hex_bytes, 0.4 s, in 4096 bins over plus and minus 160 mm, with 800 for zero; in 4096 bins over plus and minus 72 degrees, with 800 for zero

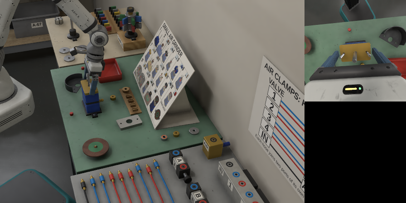R -253 1005 1395, -24 97 -8, -32 0 95, 106. Base. Camera 1128, 0 62 79, 100 -1 0

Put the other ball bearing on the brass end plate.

8277FF77C80080080009A800800800
